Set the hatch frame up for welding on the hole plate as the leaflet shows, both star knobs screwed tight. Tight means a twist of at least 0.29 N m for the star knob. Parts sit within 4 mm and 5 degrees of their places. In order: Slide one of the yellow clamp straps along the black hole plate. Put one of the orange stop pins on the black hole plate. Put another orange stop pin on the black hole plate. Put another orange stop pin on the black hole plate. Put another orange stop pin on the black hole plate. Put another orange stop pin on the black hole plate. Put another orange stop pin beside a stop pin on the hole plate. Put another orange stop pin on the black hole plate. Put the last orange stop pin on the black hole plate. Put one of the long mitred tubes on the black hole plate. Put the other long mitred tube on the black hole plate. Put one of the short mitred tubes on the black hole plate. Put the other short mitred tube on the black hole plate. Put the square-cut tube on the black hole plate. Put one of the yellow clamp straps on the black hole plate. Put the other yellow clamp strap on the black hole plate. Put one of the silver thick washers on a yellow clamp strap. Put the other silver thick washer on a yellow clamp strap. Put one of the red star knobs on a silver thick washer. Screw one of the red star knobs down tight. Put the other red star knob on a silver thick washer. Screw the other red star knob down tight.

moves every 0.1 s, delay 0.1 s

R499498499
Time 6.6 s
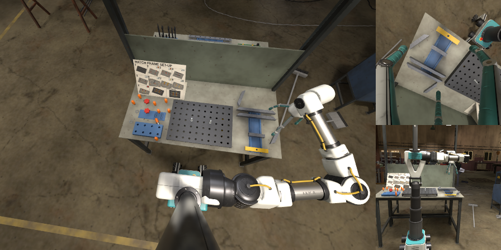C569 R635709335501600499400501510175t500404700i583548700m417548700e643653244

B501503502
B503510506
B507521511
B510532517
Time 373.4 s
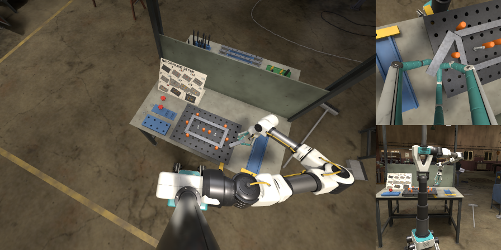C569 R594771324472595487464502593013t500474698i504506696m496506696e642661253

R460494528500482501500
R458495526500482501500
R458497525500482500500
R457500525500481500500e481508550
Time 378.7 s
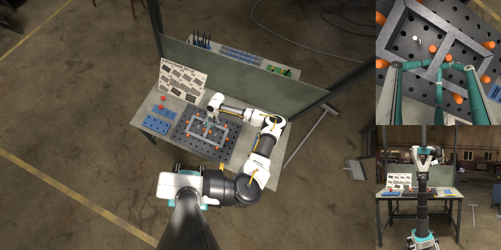C569 R537784357489596473409501542013t500474697i504506696m495506696e605678314

R498499498
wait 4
R499499499
R499500499
R499501499
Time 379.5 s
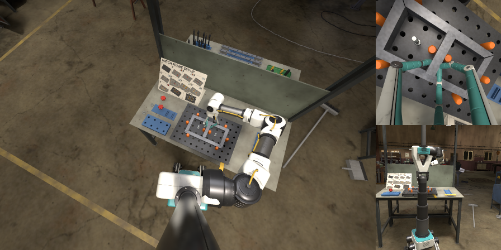C569 R537784357489596473409501542013t500474697i504506696m495506696e604678315

R499502499
R499503499
R498503500
R499504500
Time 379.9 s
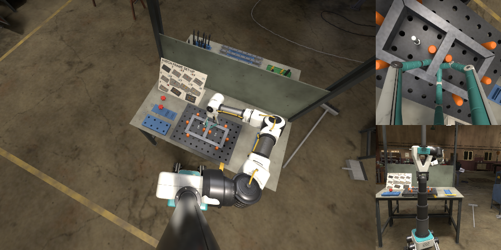C569 R537785357489596473409501542013t500474697i504506696m495506696e604679315

R499504500
R499505499499500501500
R499505499
R499504499498500501500
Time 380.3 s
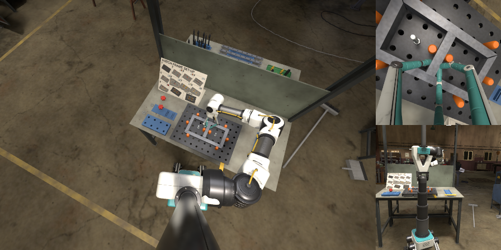C569 R537787357488595473409501542013t500474697i504506696m495506696e604679315

R499504499
R500503499
R500503499499500500500
R500502499
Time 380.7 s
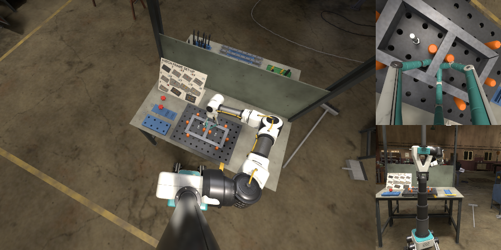C569 R537789357488595471409501541013t500474697i504506696m495506696e603681315

R500502499
hold
R499501499
hold
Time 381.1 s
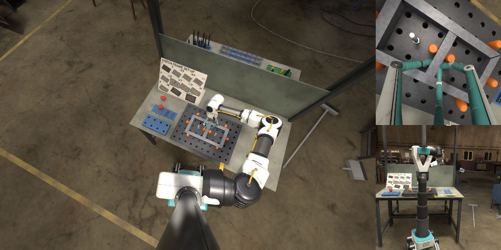C569 R537790357488595471409501542013t500474697i504506696m495506696e602681315

R499501499
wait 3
Rt500541484i487471488m511472490
Rt500532489i494477492m505478493
Rt500523494i500484496m500485497
Rt500517497i504489499m496490500
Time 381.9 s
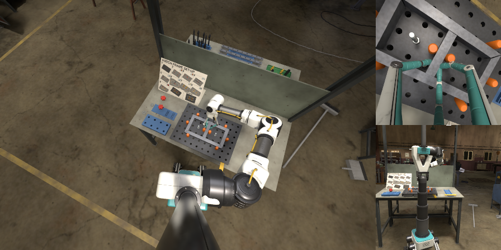C569 R537790357487595471409501542014t500474698i504506697m496505696e603682315

Rt500514498i506493500m493494501
Rt500511499i506495501m492496502
Rt500509499i507497501m491498502
Rt500508499i506498501m491499502
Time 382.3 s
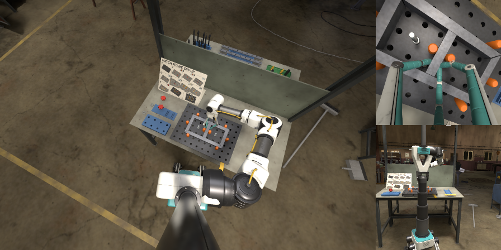C569 R537790357488595471409501542017t500473700i508506697m495506697e602682315

Rt500507499i506498501m490500502
Rt500506499i505499501
Ri505499501m490500502
Rt500505499m490500502
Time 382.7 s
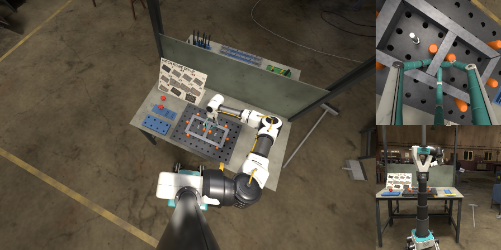C569 R538790357488595471409501541019t500473700i510507698m495507697e602682315

Rm490501502
Ri504499501
R499500499t500504499
R499499500i505500501
R499498500
R499496501
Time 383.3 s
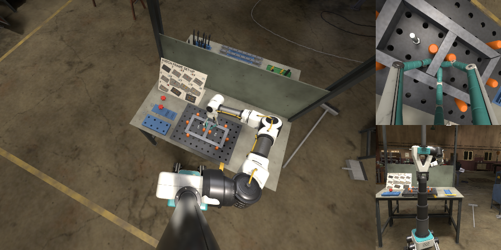C569 R538790357488595471409501541020t500473700i510508698m494508697e602681315

R499495501
R499494501
R500494501t500503499i502499500m494500501
R500492502t500501500i500499500m499500500
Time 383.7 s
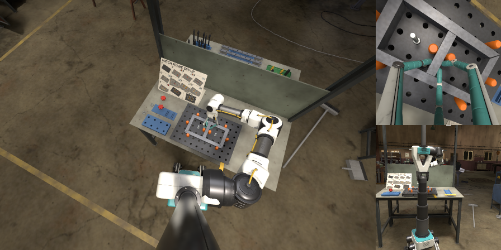C569 R538789357488595471409501541024t500474700i513509699m490509698e603681315

R500490502t500499500i499500500m502500499
R500486502t500498500i500500499m502500499
R500482500t500499500i500501500m502499499
R502477498t500495500i509505500m490504501e508486499
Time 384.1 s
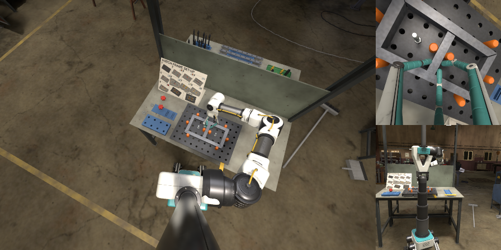C569 R538785358488595471409501541025t500472700i513509698m490509697e603679315

R505471496t500498500i508504501
R512469490501497500500t500494500i511506501m486506502
R519471485501494501500i508504501m490504502
R516479486501494501500t500498500m493503501
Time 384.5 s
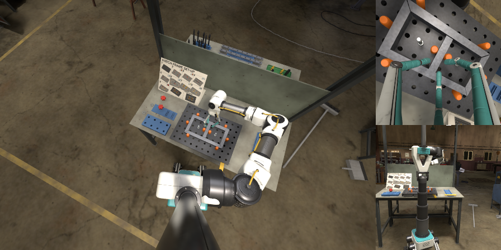C569 R540778357488595471409501541041t500469700i522513699m480513698e607674314

R510488491t500502500
R503495496500498500500t500502500
Rm499500500
hold
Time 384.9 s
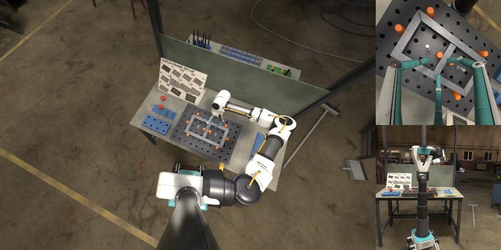C569 R544773354488595471407499536051t500468700i527516700m473516700e611672311

hold
R508499494501496500500i501500500m499500500
R519499488501492500500t500499500i502501500m498501500
R532499480502488501500
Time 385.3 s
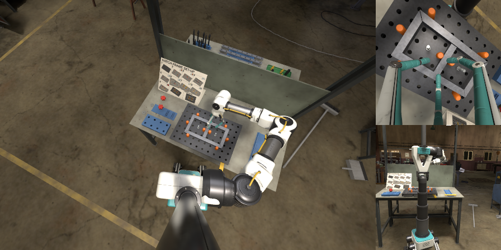C569 R547773353489595471405499533052t500468700i528516700m472516700e613671309

R540498474503484501500t500498500i502501500m498501500
R547498469504482501500e534490463
R551498467504480501500t500498500i502501500m498501500
R553498465504479502500
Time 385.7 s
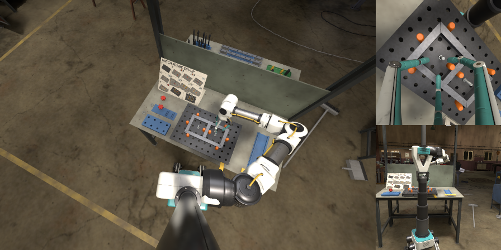C569 R561773344493596474401497514056t500466700i530517700m470517700e623669298

R554498464504478502500t500498500i502501500m498501500
R553499465504478502500t500498500
R551500466504478501500t500498500i502501500
R549500466504479501500e524489449
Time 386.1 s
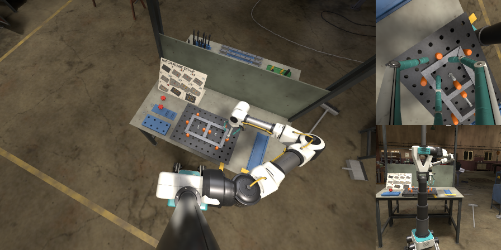C569 R579773334497597477401494489060t500463700i531518700m468518699e633666282

R547499465505479501500
R542501463505478501500
R536504459505478501500t500499500m499501500
R531505456504478501500
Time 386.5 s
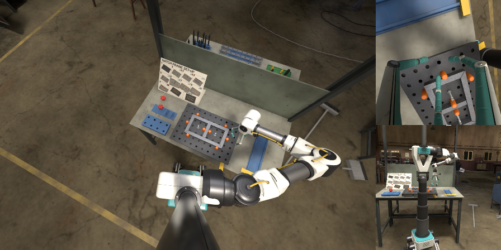C569 R592774324500598482405494468061t500463700i532519700m468518699e638664269

R529505455504478502500
R528505454504478502500
R528506454505478502500t500499500i501500500m499500500
R529506455505478501500
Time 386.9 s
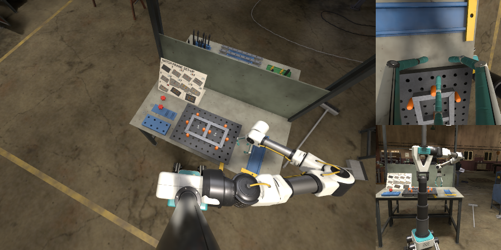C569 R603776308502599488418494443062t500462700i532519700m468519699e642660246

R530506456505478501500
R529506456505478501500
R529507455504478502500t500499500i501501500m499501500
R529508454504478501500e492483448
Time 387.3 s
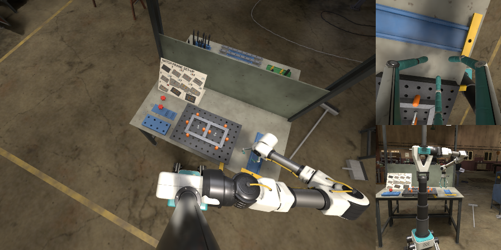C569 R613779294502600494435497424064t500461700i533519700m467519699e642655228

R529509455504479501500
R523511454504481501500
R516512454504485501500
R505513454503490501500e490486469
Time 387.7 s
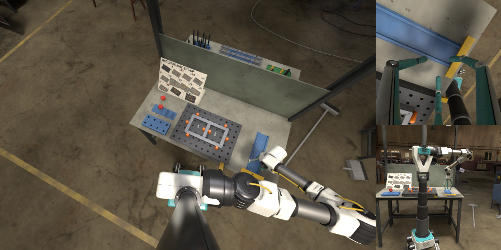C569 R621782280502600498454499411065t500461700i534520700m466520699e638649214

R495514456
R489514460
R487514465500499500500e498491496
R489511472e500490503
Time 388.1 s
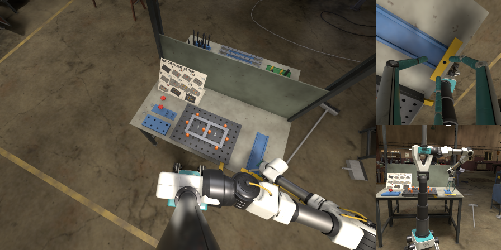C569 R619788267501600500458501409065t500461700i534520700m466520699e636646209

R491508478
R494504486e501493505
R496501492
hold
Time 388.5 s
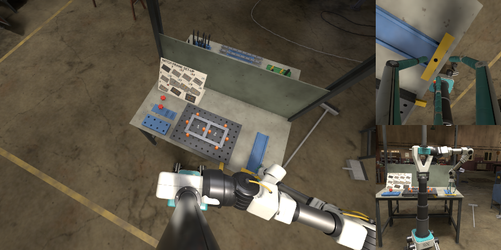C569 R618789261501600500458501409065t500461700i534520700m466520699e636643210

hold
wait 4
R498500501
hold
hold
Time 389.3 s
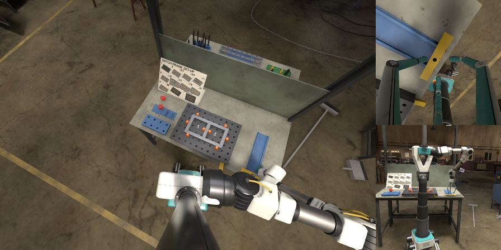C569 R617789261501600500458500409065t500461700i534520700m466520699e637643210

hold
hold
R499501500
R499504501
R499506501
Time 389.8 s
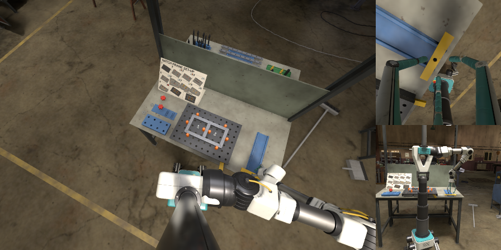C569 R617790261501600500458500409065t500461700i534520700m466520699e637643210

R499507501t500501500i499500500m501499500
R499506500e503503510
R499506500
R499506500
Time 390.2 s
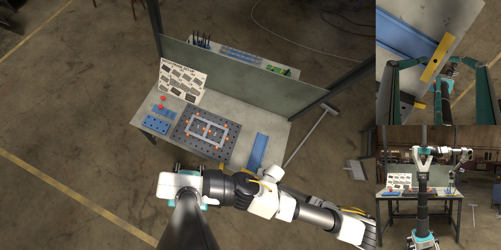C569 R617792262501600500458500409064t500461700i533520700m467519699e638645213

R499507501
R499507501e504502511
R499507501i500499500
R498506501t500501500
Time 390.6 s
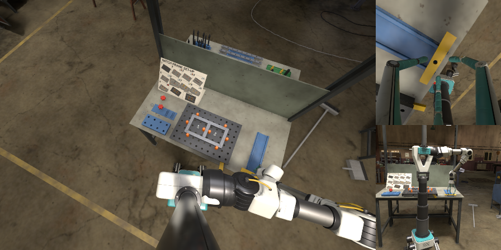C569 R618795262501600500458500409064t500461700i533520700m467519699e638646215

R498506501
R499506500
R499506499
R498506500
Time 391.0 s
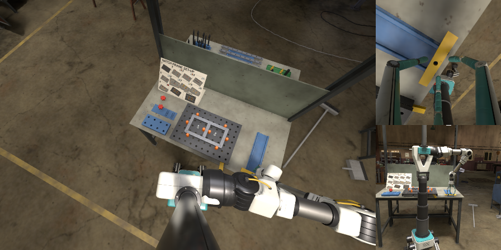C569 R617797262501600500458500409063t500462700i533519700m467519699e639647218

R498507500e503503510
R498506500
R499504500
R498502500
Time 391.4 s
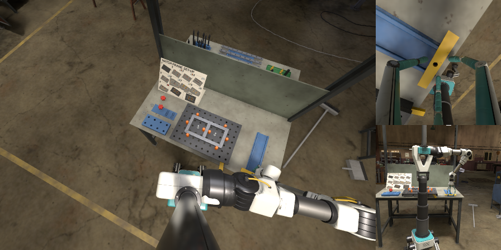C569 R617800262501600500458500409063t500462700i533519700m467519699e640649220

hold
hold
R499499500
R499499500
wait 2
R498500499t500505500i495498500m504498500
hold
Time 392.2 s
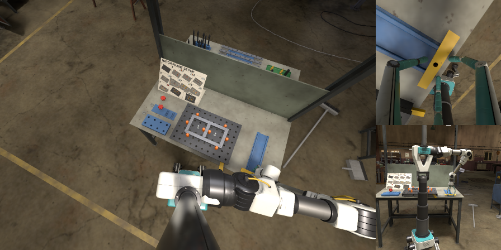C569 R617800262501600500458500409063t500462700i533519700m467519699e640649221

Rt500505500i495498500m504498500
R499500499t500505500i496497500m504498500
Rt500505500i496497500m504498500
Rt500505500i496497500m504497500
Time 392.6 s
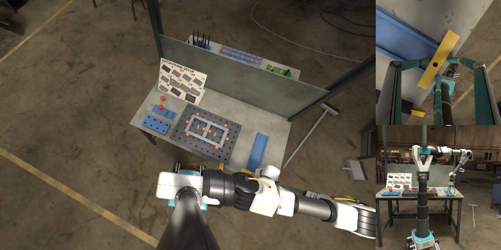C569 R617801262501600500458500409051t500468700i528516700m472516699e640649221

Rt500500499i495497500m504497500
Ri495498500m504497500
Rt500499500i495498500m504498500
Ri496497500m504498500
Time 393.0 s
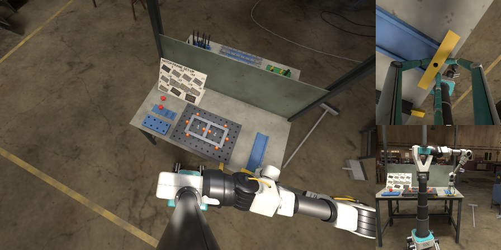C569 R617801262501600500458500409041t500470699i521512700m477513699e640650221

Rt500499500i496497500m504498500
Ri496497500m504498500
Ri495497500m504498500
Ri495497500m504497500
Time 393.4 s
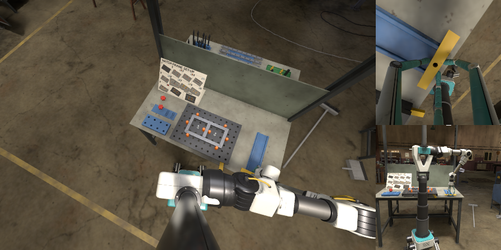C569 R617801262501600500458500409036t500469699i518510700m481511700e640650221

Ri495496499m504497500
Ri498498499m501499499
Rt500515496i482489492m517490493
Rt500529491i467480482m533481483
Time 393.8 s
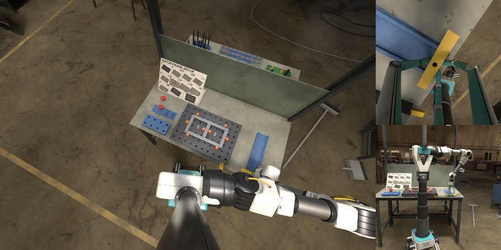C569 R617801262501600500458500409031t500468699i514509700m485509699e640649221

Rt500539486i458473474m542474476
Rt500540486i469474480m530475481
Rt500540485i470473480m529474481
Rt500539486i470472480
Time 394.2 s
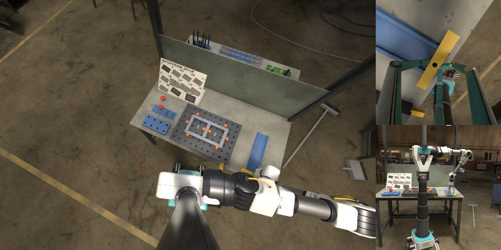C569 R617801262501600500458500409017t500471698i503507696m496507696e640650221

Rt500538486i471471480m528473481
hold
Rt500539486i472471480m528472481
R499498500
R499494501i474470481m527472482
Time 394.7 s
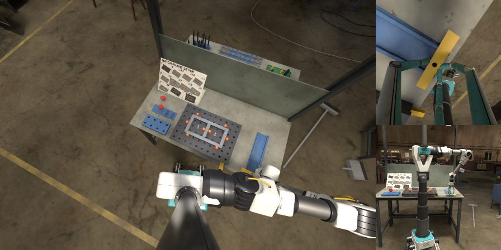C569 R617801262501600500458500409017t500470698i503507696m495506696e640650221

R500490503500501500500
R501484507i475470481m526472482
R502480512500502500500
R504475520500503500500t500540485i475470482m524472483
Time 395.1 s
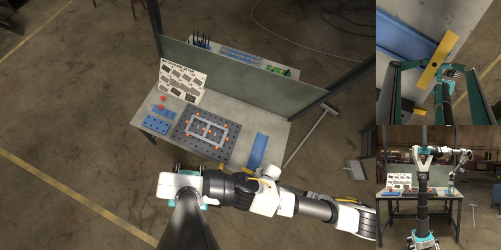C569 R617798263501600500457500410017t500470698i503506696m496506696e640648220

R506473527500505499500
R505471536500508499500i476470482m523472483
R503472541500510499500i478470483
R498473546500513500500i478469483m522472484
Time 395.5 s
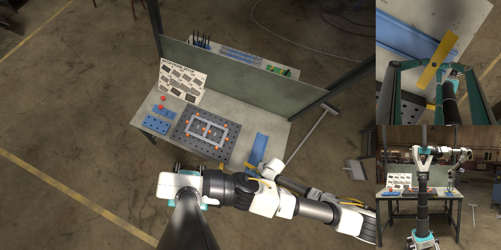C569 R620789274501600500450501413016t500469698i503505696m495505696e639646219

R494476549500516500500
R490477551500518500500i479469483m521472484
R488478551500518499500
R487479551500518499500i481469484m520472485
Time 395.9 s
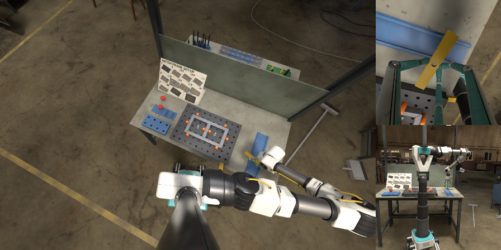C569 R618783288501600499437500423016t500469698i503505696m495505696e640648223

R486479550500519499500
R483482545500519500500
R479486538500520500500t500542484i483469484m518472486
R475490531501520499500
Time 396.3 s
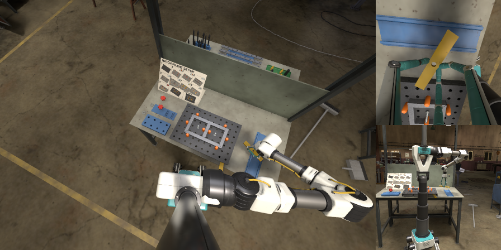C569 R613777306501600499420500440016t500468698i503504696m495504696e642655234

R471493526501520499500
R469495524501520499500t500543484i483470485m517471486
R468496524500520500500
R467497524500520500500
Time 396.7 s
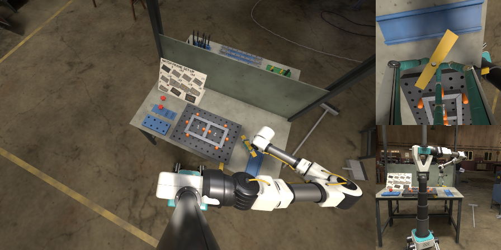C569 R605776313502600499410501457016t500468698i503504696m495504696e642659240

R466497523500520500500
R465496523500520499500
R466495523500520499500e495514532
R467494523501520499500
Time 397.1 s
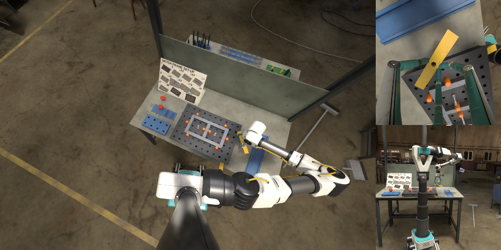C569 R595775321502600498402501479016t500468698i503504696m495503696e641665251

R468495522500520500500
R464496520500520500500
R459497520500520500500
R454499519500520499500i484470486
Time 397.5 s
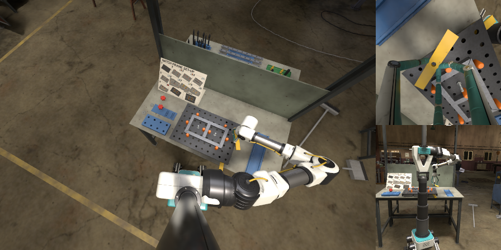C569 R584774329501600498400501501016t500468698i503504696m495503696e639670261

R452500518500519499500
R453500517501518499500e483517537
R455500516501517500500
R458499514501515500500
